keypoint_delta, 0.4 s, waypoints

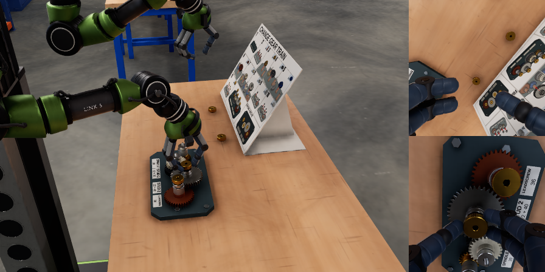R -62 613 841, 1 100 0, -94 1 -33, 23, tips 0 -24 146, 12 16 147, -12 17 147. L -29 447 1157, 0 100 0, 80 0 61, 38, tips 0 28 130, 12 -27 130, -12 -27 131. Base. Camera 698, -1 53 85, 100 2 0

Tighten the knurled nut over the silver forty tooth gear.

R500500500485500488515500512t500507498i500493498m500494498 L500500500496500497503500503t500500500i500500500m500500500
